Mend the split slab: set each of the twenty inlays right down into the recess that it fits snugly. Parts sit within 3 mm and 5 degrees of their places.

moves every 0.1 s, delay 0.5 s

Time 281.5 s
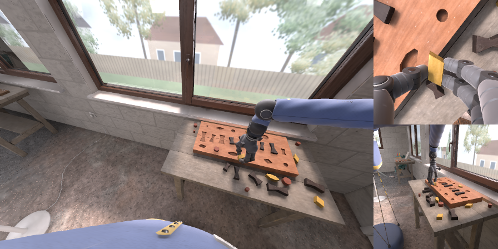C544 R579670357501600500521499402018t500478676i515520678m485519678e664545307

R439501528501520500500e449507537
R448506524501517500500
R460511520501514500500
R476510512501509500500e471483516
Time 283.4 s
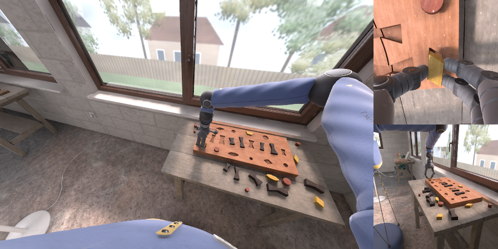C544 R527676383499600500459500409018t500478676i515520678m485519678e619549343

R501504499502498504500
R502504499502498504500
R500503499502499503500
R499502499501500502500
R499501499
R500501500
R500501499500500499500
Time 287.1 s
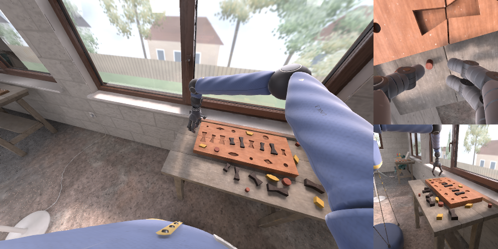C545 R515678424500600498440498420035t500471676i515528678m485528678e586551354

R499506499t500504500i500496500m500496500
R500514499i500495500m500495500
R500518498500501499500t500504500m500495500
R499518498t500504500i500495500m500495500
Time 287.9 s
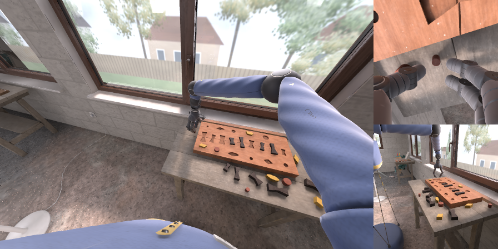C544 R515684426500600500439500421028t500474676i515524678m485525678e585556354

Rt500504500i500495500m500495500
R499499499t500504500i500495500m500495500
R500500499t500499500i500499500m500495500
Rt500499500m500495500
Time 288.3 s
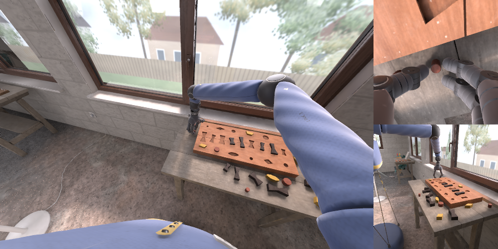C545 R515689426501600500439500421019t500478676i515519678m485520678e584558354

Ri500501500m500494500
Rt500503499i500498499m500499499
R499497499t500505498i500495498m500498498
R499494499t500505498
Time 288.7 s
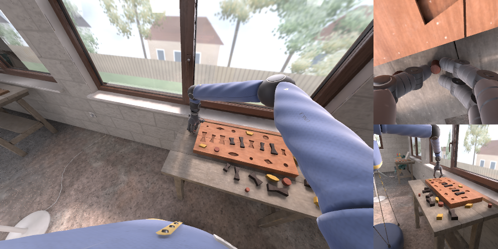C544 R515689426500600500439500421010t500482677i515515678m485514678e584558354

R500487499t500504499
R502479499i500495499
R510471502
R520469506
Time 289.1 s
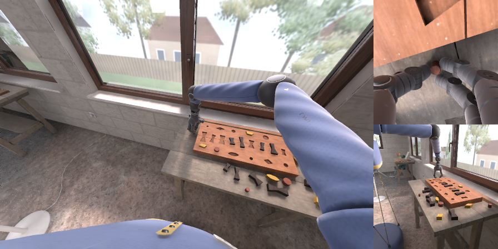C545 R515690426500600500439500421008t500481677i515515678m485509678e584559354

R535479511
R548492515e520493495
R547500514e518498496
R537501513e512501498
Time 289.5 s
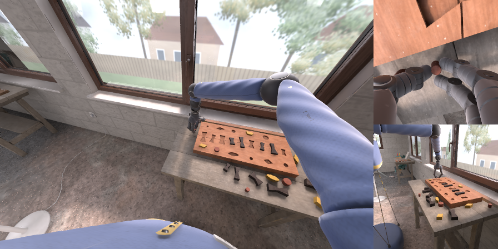C545 R516684425500600500439500421005t500483676i515515678m485508676e586555354

R522500508
R509501502
hold
hold
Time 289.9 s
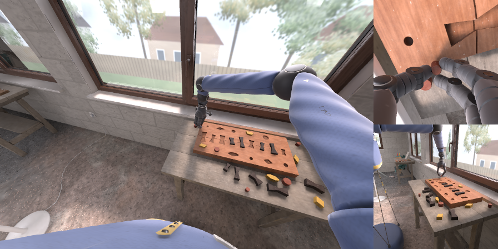C544 R531675430500600500439500421005t500483676i515515679m485508676e595548352

hold
R501500500499500501500
R502501499496499503500
R502501499496499504500
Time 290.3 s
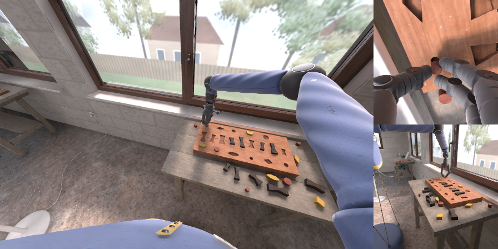C545 R542676434500600500439500421005t500483676i515514679m485508676e599548351

R500502499498500502500
R499502499
R498502498
R499501499500500500500
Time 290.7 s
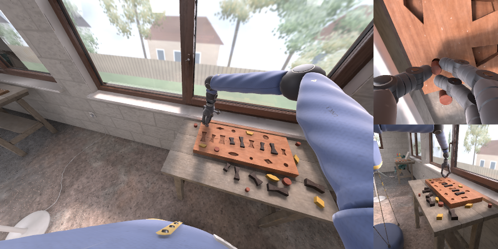C544 R543677434499600498439498421005t500483676i515514679m485508676e599548351

R499501499
R499501499
R499501499
hold
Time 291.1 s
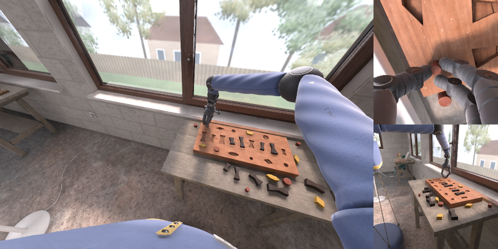C545 R543678434496600495439494421005t500483676i515514679m485508676e599550351

hold
hold
Rt500502499i500498499
R499500500t500499500i500499500
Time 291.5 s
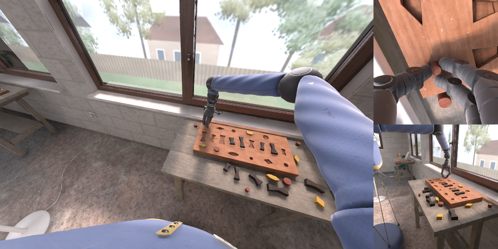C544 R543679434496600495439494421005t500484676i515514679m485508676e599551351

Rt500498500i500502500m500502500
R499500499t500496500i500502500m500503500
Rt500495500i500504499m500505500
R499499500t500490501i500508499m500512501
R496495501500501500500t500479501i500515499m500520501
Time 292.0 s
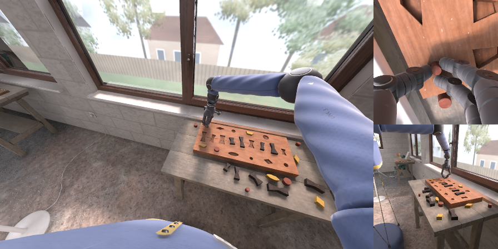C544 R543679434496600495439494421005t500484676i515515679m485508676e598551351

R491492502500503500500t500476501i500515500m500520501
R476492507501508498500t500487500
R461495511502512497500t500499500
R455502514503514497500t500505500m500503500
